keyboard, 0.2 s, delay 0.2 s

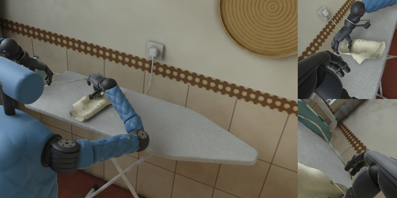R -201 1006 1535, -9 87 48, -53 -45 72, 63, tips 17 7 124, 27 86 124, 6 87 125, -16 87 121. L -433 908 1407, 0 100 0, -87 0 -49, 60, tips 17 -9 123, 27 -85 124, 6 -85 124, -16 -85 121. Camera 1930, 4 56 83, 100 -7 0

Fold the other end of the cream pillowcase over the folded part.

R> d8 k1 e7 j3 x9 thumb 0 1 0 index 0 0 1 middle 0 -1 0 L> x1
